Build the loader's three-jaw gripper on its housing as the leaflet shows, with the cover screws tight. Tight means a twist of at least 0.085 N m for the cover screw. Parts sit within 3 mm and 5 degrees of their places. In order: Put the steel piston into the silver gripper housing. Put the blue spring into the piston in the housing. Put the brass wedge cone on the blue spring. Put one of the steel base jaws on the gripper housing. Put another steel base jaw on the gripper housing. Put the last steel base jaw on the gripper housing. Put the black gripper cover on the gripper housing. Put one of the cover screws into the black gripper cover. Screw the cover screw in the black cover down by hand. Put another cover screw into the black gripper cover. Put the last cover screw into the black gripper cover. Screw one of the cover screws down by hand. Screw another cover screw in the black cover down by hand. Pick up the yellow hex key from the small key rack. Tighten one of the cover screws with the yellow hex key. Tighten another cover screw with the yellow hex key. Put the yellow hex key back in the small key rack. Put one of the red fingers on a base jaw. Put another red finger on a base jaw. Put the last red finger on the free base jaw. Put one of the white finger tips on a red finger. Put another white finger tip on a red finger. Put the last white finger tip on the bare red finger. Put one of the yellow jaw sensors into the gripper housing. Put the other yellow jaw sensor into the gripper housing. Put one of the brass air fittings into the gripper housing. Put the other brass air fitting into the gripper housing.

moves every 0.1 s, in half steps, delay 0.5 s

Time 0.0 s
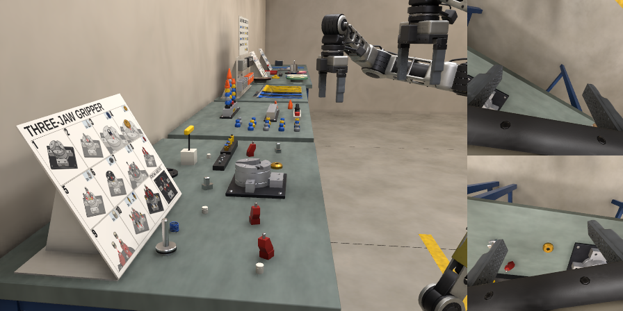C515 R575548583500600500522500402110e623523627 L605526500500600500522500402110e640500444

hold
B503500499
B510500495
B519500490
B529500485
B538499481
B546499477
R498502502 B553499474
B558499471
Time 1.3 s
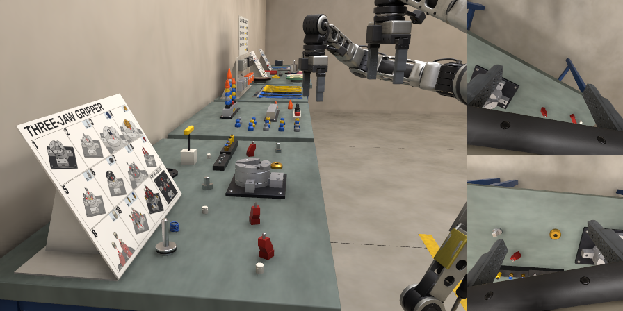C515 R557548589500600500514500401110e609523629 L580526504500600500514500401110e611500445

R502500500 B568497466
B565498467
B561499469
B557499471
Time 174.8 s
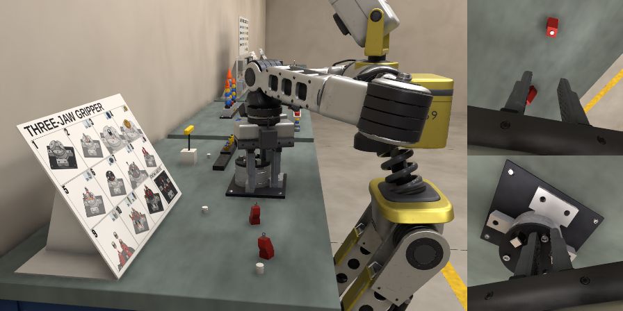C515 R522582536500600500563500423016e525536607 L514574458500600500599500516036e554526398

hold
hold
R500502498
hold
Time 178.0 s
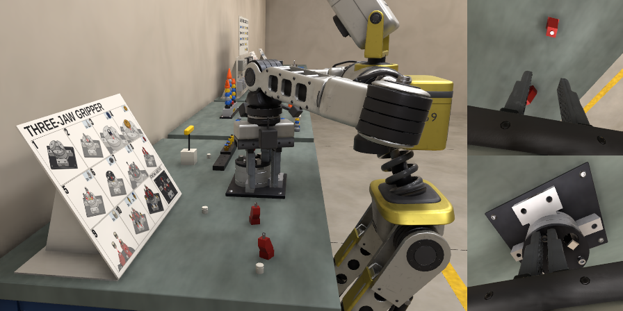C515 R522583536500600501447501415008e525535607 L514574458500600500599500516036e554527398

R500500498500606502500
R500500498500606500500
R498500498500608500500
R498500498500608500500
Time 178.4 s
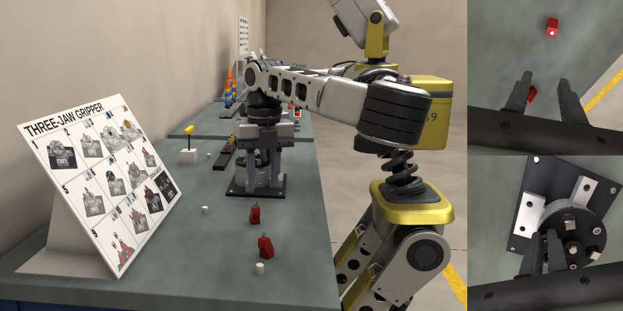C515 R522583536500600501402501479008e525535607 L514574458500600500599500516036e554527398

R498500498500608502500
R498500498500608502500
R498500498500606500500
R498500498500606500500
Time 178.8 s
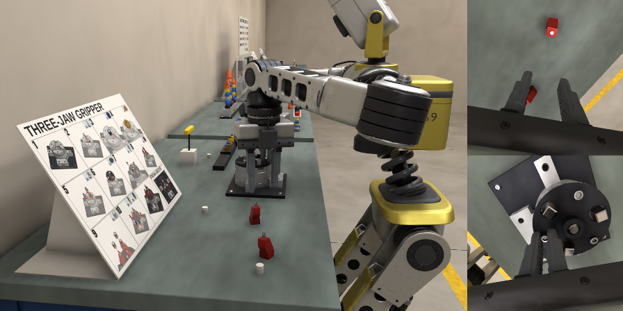C515 R522583536500600500412500547008e525535608 L514574458500600500599500516036e554527398

R498500498500608502500
R498500498500608502500
R498500500500608500500
R498500500500604500500
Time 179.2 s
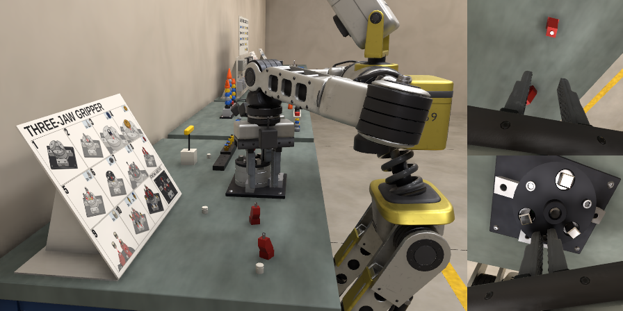C515 R523583536500600500473500596008e525535607 L514574458500600500599500516036e554527398

R498500500500584500500
R498500500500562500500
R498500500500534500500
hold
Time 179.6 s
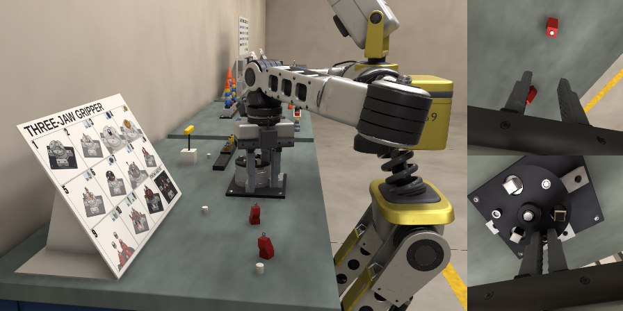C515 R523583536500600500550500586008e525535607 L514574458500600500599500516036e554527398

hold
hold
R498500500500500502514
R498500500500500502508
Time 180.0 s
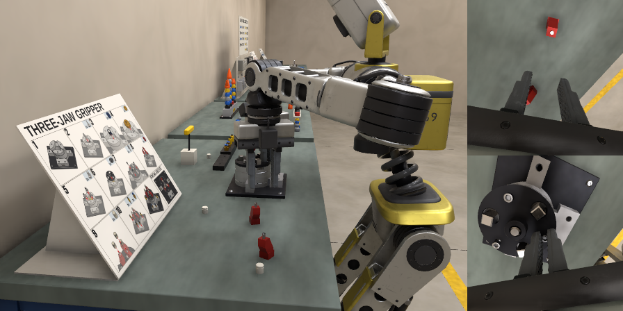C515 R522583536500600500592500540008e525535607 L514574458500600500599500516036e554527398

hold
hold
hold
hold
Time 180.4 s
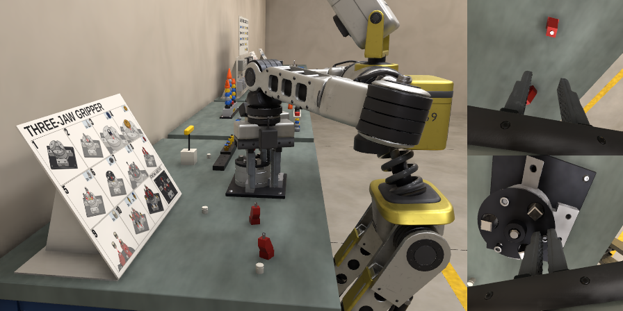C515 R522583536500600500594500535009e525535607 L514574458500600500599500516036e554527398

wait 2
R500500500500478500500
R500500500500452500500
R500500500500424500500
R500500500500404500500
R500500500500396500500
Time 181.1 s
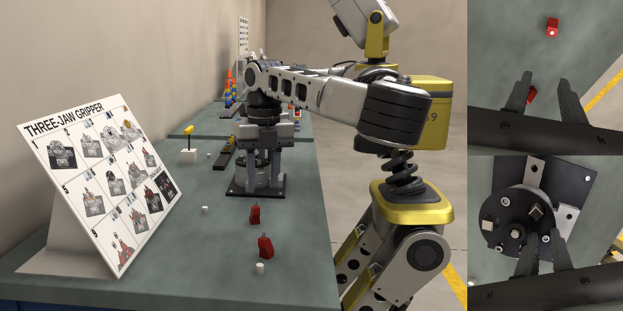C515 R522583536500600500594500535016e525535607 L514574458500600500599500516036e554527398

R500500500500394500500
R500500500500392500500
R500500500500392500500
R500500500500392500500
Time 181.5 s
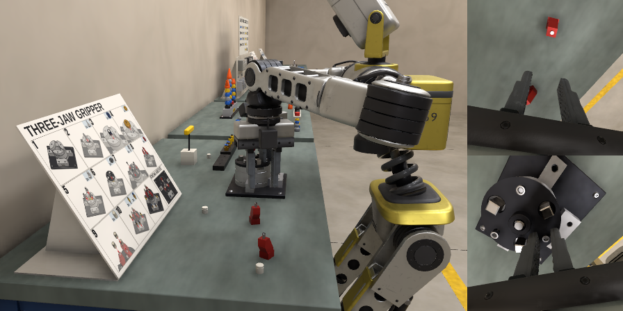C515 R522583536500600500563500578016e525535608 L514574458500600500599500516036e554527398

R500500500500392500500
R500500500500394500500
R500500500500394500500
R500500500500392500500e500494500
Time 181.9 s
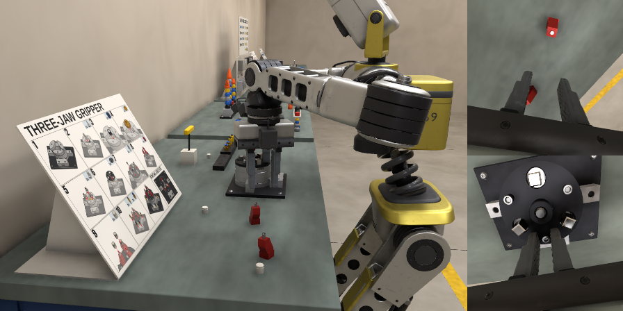C515 R522583536500600500488500599016e525536608 L514574458500600500599500516036e554527398

R500500500500392500500
R500500500500394500500
R500500500500394500500
R500500500500392500500
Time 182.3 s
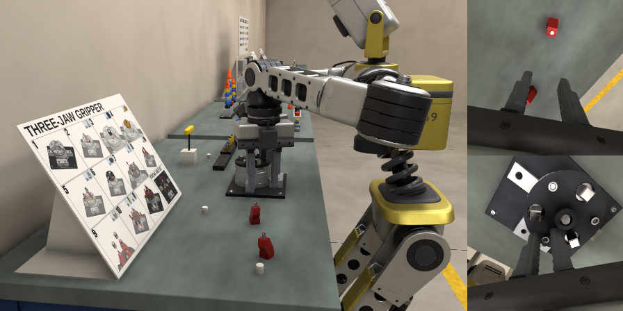C515 R522583536500600500427500568016e525536607 L514574458500600500599500516036e554527398

R500500500500392500500
R500500500500392500500
R500500500500392500500
R502500500500394500500
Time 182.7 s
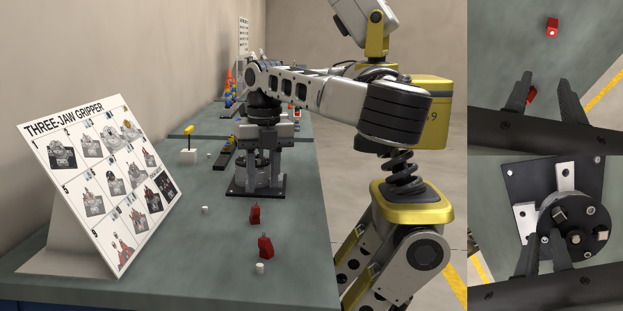C515 R522583536500600500401500485016e525535607 L514574458500600500599500516036e554527398

R502500500500394500500
R500500500500392500500
R500500500500392500500
R500500500500394498500
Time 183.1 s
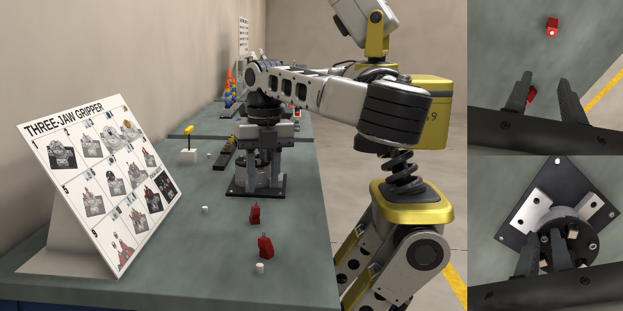C515 R522583536500600500435500424016e525536607 L514574458500600500599500516036e554527398

R500500500500394498500
R500500500500392500500
R500500500500396502500
R500500500500416500500
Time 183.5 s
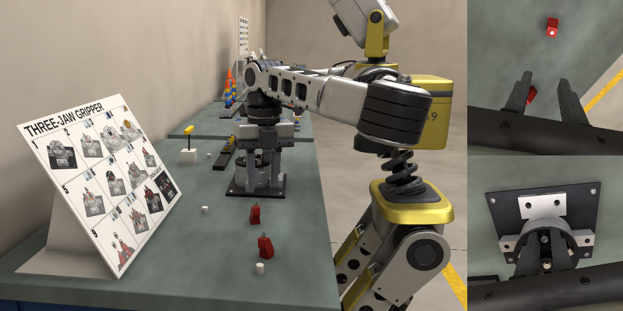C515 R522583536500600500519500402016e525536607 L514574458500600500599500516036e554527398

R500500500500438500500
R500500500500466500500
hold
hold
